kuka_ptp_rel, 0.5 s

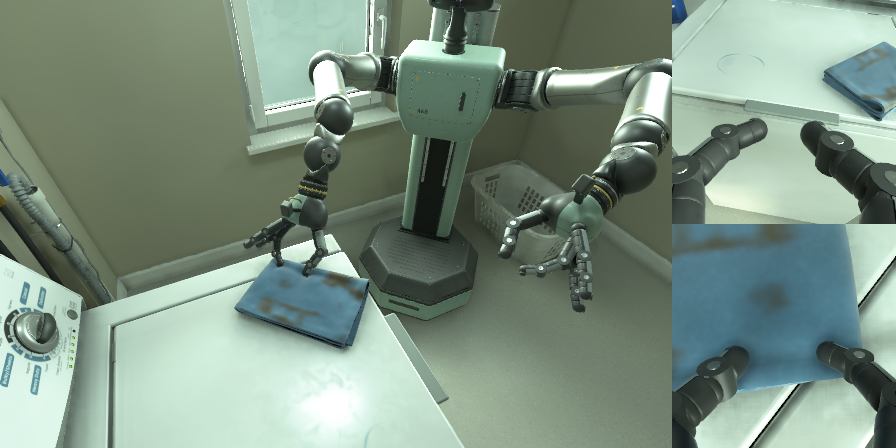R joints 113 10 -118 48 -58 5 -135, 853 -167 945, 63 -5 -77, -5 -100 3, 45, tips 0 -33 145, 23 103 129, 0 30 147, -23 102 130. L joints 126 42 -130 72 -8 24 -158, 827 235 1087, 73 -57 -38, -62 -79 0, 22, tips 0 20 145, 23 -103 129, 0 -19 147, -23 -101 131. Torso joints 540. Camera 1307 128 1537, -68 -29 -67, -37 93 -3

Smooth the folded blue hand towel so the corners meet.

R: PTP_REL {A1 1.81, A2 -2.43, A3 -1.94, A4 -4.60, A5 1.71, A6 0.51, A7 -3.53}
R: GRIP(43.4)
R: SET_thumb({thumb_x 0.0, thumb_y 1.2, thumb_z -0.5})
L: GRIP(22.0)
